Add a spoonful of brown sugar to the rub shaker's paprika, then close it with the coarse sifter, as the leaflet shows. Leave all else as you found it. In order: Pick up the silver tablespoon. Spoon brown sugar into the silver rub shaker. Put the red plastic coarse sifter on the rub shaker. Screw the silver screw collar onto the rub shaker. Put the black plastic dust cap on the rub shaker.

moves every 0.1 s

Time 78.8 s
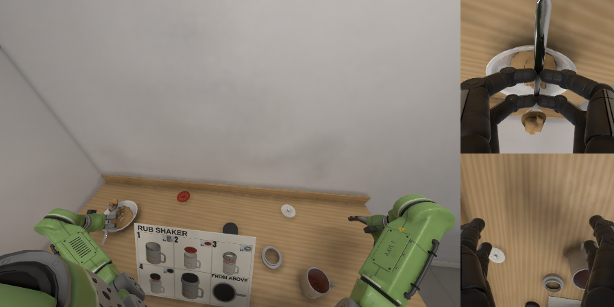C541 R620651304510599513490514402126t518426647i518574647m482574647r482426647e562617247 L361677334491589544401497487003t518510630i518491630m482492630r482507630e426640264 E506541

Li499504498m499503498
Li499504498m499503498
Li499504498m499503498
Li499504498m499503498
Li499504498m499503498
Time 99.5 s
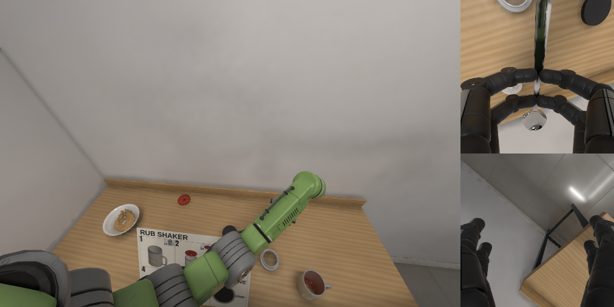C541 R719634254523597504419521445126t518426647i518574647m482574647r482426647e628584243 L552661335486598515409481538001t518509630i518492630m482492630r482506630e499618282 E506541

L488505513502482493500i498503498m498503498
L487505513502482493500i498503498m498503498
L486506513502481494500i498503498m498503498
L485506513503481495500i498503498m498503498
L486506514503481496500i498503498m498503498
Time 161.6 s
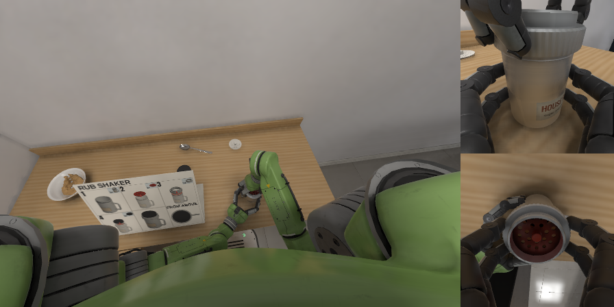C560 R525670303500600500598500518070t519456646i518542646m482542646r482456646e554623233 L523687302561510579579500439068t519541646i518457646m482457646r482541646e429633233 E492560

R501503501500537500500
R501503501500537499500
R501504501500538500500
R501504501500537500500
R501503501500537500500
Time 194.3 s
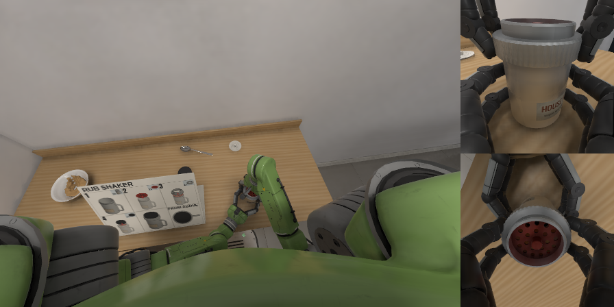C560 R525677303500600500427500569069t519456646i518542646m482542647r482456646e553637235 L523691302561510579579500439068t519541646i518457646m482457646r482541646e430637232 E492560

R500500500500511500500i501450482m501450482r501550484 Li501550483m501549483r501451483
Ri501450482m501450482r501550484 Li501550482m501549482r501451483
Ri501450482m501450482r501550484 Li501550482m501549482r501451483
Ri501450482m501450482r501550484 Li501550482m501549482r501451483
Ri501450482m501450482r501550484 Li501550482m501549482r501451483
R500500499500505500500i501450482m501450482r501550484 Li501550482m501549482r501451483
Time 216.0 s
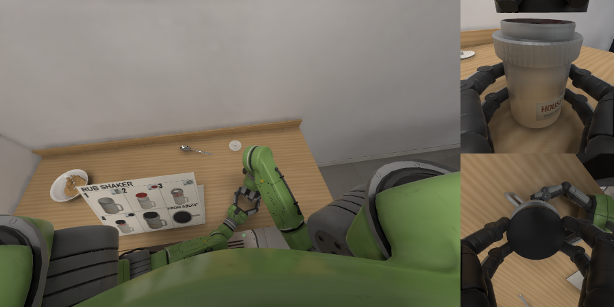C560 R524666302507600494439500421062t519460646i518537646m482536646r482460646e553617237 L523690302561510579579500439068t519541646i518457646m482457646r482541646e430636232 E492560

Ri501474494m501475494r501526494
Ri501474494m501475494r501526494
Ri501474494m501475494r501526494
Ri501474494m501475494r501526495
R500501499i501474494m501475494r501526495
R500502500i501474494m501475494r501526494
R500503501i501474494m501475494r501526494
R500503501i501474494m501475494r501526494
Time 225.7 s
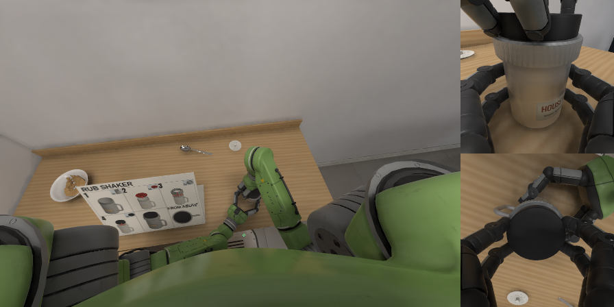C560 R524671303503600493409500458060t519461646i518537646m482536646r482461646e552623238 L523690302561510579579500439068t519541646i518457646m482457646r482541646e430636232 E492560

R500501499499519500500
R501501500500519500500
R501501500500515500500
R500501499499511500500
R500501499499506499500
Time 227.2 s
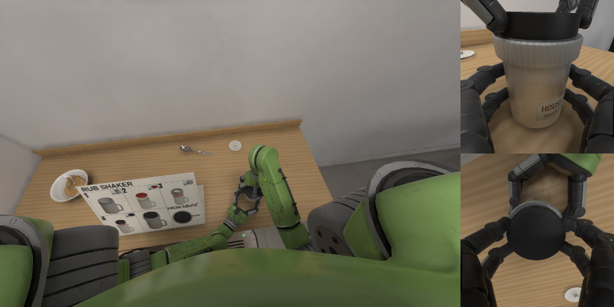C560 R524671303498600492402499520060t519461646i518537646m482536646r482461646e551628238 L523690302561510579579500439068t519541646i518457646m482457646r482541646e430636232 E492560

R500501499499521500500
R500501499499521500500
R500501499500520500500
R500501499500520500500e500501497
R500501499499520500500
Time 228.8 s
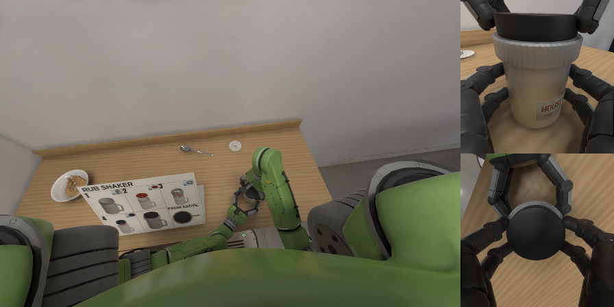C560 R524672304494600495432500573064t520459646i518539647m482538646r482459646e551630236 L523691302561510579579500439072t519543646i518455647m482455646r482543647e430636233 E492560

R500501499t500499500i500501500m500501500r500499500 Lt500501500i500499500m500499500r500501500
Rt500499500i500501500m500502500r500499500 Lt500502500i500499500m500499500r500502500
Rt500495500i500506500m500507500r500496500 Lt500506500i500495500m500496500r500505500
Rt499489500i500513500m500514500r500489500 Lt500512500i500488500m500489500r500511500
Rt499484500i500517500m500519500r500482500 Lt500515500i500485500m500485500r500515500
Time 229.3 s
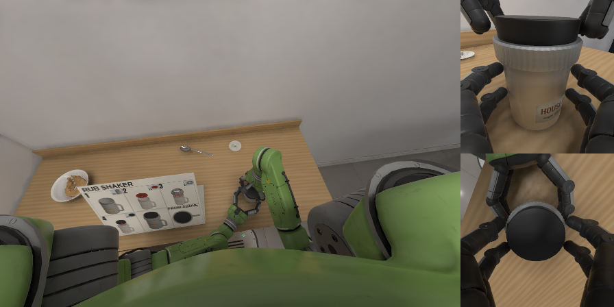C560 R524672304494600494432500573081t519450646i518548647m482548647r482451646e551630236 L523691302561510579579500439089t519552647i518447647m482448647r482551647e430636233 E492560

Rt499489500m500514500r500487500 Lt500515500i500483500m500483500r500517500
Rm500507500r500494500 Lt500514501i500483500m500483500r500518500
Lt500512501i500487500m500486500r500515500
Lr500509499
Lt500506499
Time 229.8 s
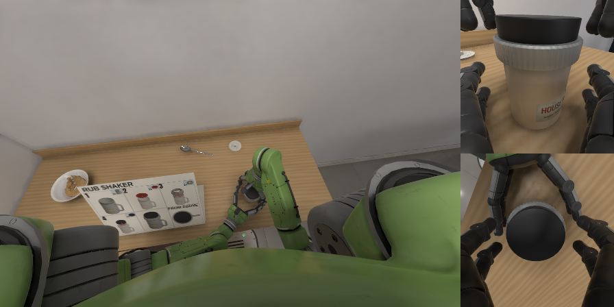C560 R524672304494600494432500573099t519442646i518558647m482558647r482442646e551630237 L523691302561510579579500439126t519572648i518426647m482426646r482573647e430636233 E492560

Lt500503499
Lr500501500
hold
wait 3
L500502500
hold
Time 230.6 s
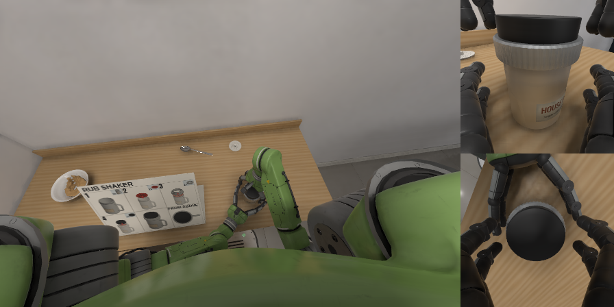C560 R524672304494600494432500573099t519442646i518558647m482558647r482442646e551630237 L523691302561510579579500439126t519574647i518426647m482426647r482574647e431636233 E492560

hold
hold
R500498500t500497500i500504500m500503500r500497500
R500496500t500491500i500509500m500509500r500491500
R499493500t500487500i500514500m500514500r500486500
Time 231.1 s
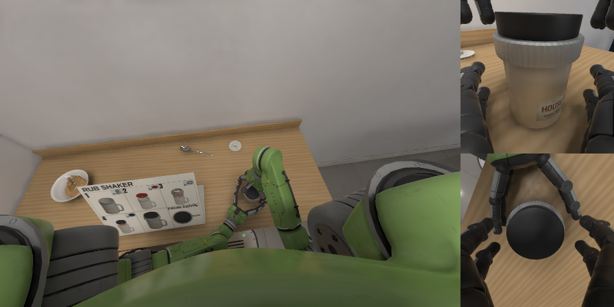C560 R524671304494600494432500573106t519439646i518561647m482561647r482439647e551630237 L523691302561510579579500439126t519574647i518426647m482426647r482574647e431636233 E492560

R499489501t500487500i500513500m500513500r500487500
R499485502
R499481503
R501479506502501500500 L499499499
R503478511504502501500 L498498499
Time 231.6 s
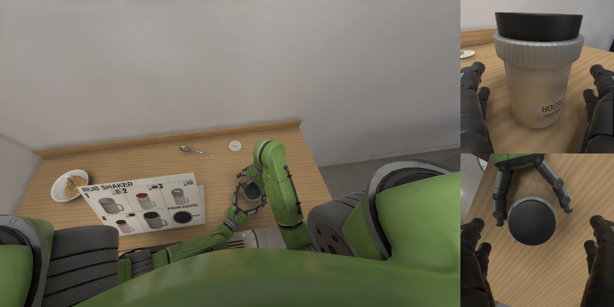C560 R524662306493600496433498574126t519426646i518574647m482574647r482426647e550625239 L523691302561510579579500439126t519574647i518426647m482426647r482574647e431636233 E492560

R504481518505502501500e496490508 L497496497
R505484524506502501500 L496494495
R507489528506503501500 L495491493
R509493530506503501500e494500517 L495489493
R510496531505503501500 L494486492
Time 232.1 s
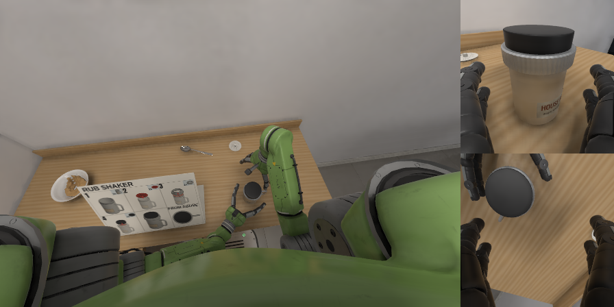C560 R527656318491600505436491576126t519426646i518574647m482574647r482426647e548623245 L521688299561510579579500439126t519574647i518426647m482426647r482574647e426634232 E492560

R510496530506504501500 L493484491499500501500
R511495529506504501500 L492482490497500502500
R513494527506504501500e498501516 L493480490497500502500
R514493526506504501500 L493478491497500503500e480488502
R514492525506505502500 L493478492497500503500
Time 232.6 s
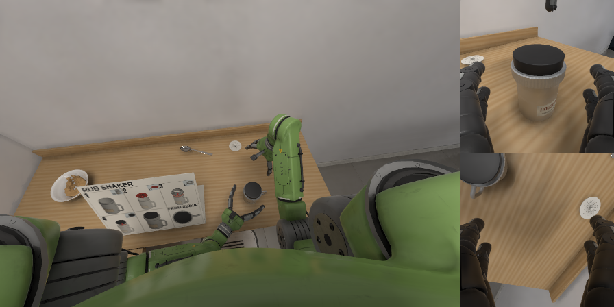C560 R534653334490598516442481579126t519426646i518574647m482574647r482426647e546624254 L517677294560517578579500439126t519574647i518426647m482426647r482574647e417627233 E492560

R515492524506504502500 L493477493496500503500e480489501
R514492522505504501500 L493475493496500503500
R513494518505504501500 L494475493496500503500e482490502
R511494515504503501500e501501508 L493477493496500503500
R510496511503502501500 L493478493496500503500
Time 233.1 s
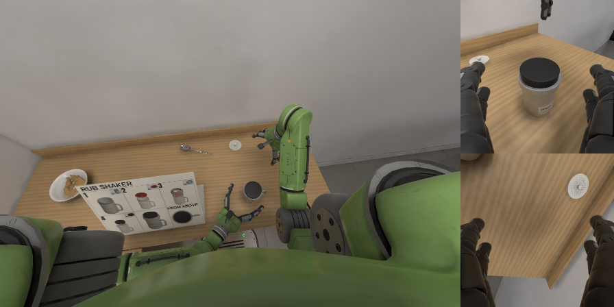C560 R541649345488596524448474581126t519426646i518574647m482574647r482426647e546625261 L513664291559526576579500439126t519574647i518426647m482426647r482574647e407620233 E492560

R508496509503502500500 L492478493495499503500
R506499506502502500500 L492481493495500504500
R503498504 L492481494496500504500
R502499502501500500500 L493483495497500503500
R501499500501500500500 L494485496497499502500
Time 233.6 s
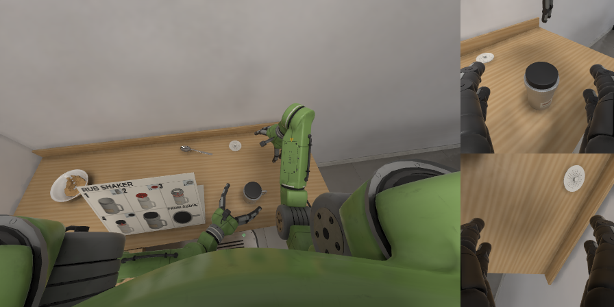C560 R543649348488596526449471581126t519426646i518574647m482574647r482426647e547625263 L509656288557535574579500439126t519574647i518426647m482426647r482574647e400618235 E492560

L496488497
L497491497498500501500
L498494498499500501500
L499496498
L500498499500500501500
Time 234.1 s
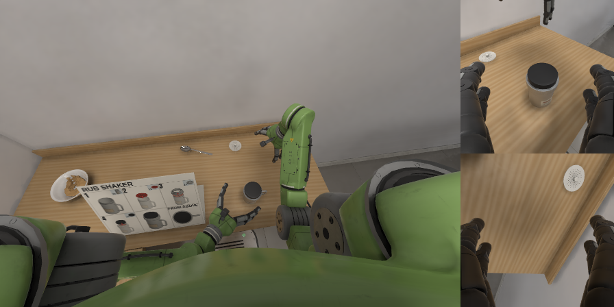C560 R543649348488596527450471582126t519426646i518574647m482574647r482426647e547626263 L507652287556538573579500439126t519574647i518426647m482426647r482574647e397617235 E492560

hold
hold
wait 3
L501499498
hold
hold
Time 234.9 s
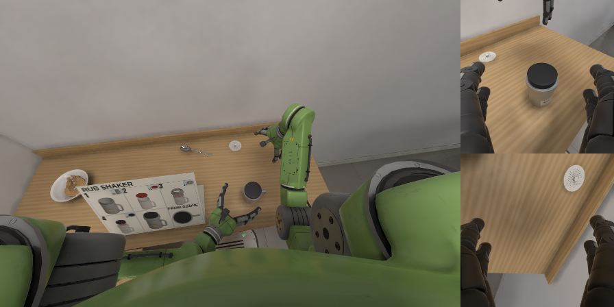C560 R543649348488596527450471582126t519426646i518574647m482574647r482426647e547626263 L507652287556539573579500439126t519574647i518426647m482426647r482574647e397617236 E492560

hold
hold
hold
hold
hold
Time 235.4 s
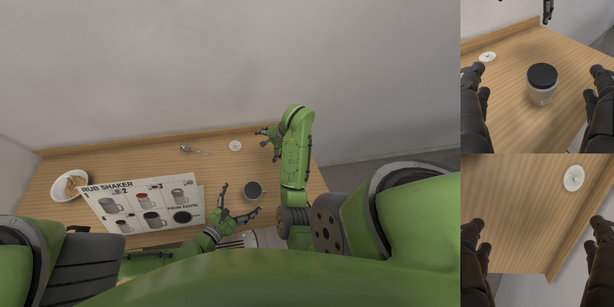C560 R543649348488596527450471582126t519426646i518574647m482574647r482426647e547626263 L507652287556539573579500439126t519574647i518426647m482426647r482574647e397618236 E492560

hold
hold
hold
hold
hold
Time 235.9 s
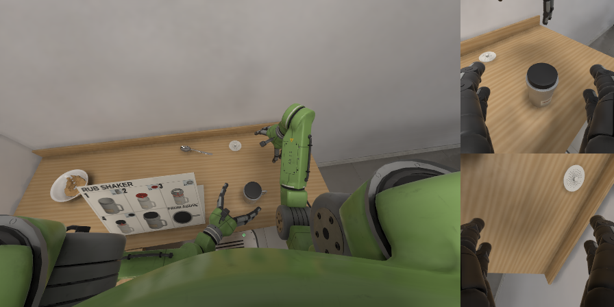C560 R543649348488596527450471582126t519426646i518574647m482574647r482426647e547626263 L507652287556539573579500439126t519574647i518426647m482426647r482574647e397618236 E492560

done
